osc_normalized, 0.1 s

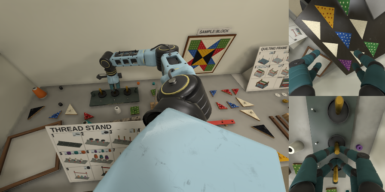R 478 -435 67, 0 -1 -100, 59 -81 1, 7, tips 18 -11 130, 19 12 130, -19 4 131, -19 -5 130. L 434 316 313, 0 0 -100, 13 99 0, 80, tips 18 48 131, 19 -48 131, -19 -49 131, -19 48 131. Base. Head -64 52. Camera 87 -67 633, 27 -55 -79, -90 -44 0

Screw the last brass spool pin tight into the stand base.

[-0.005, 0.006, -0.001, -0.004, 0.007, -0.071, 1.00, 0.000, 0.000, 0.000, 0.000, 0.000, 0.000, 0.000, 0.000, 0.000, 0.000, 0.000, 0.000, 0.000, 0.000, 0.000, 0.000, 0.000, 0.000, -0.45, 0.000, 0.000, 0.000, 0.000, 0.000, 0.000, 0.000, 0.000, 0.000, 0.000, 0.000, 0.000, 0.000, 0.000, 0.000, 0.000, 0.000]
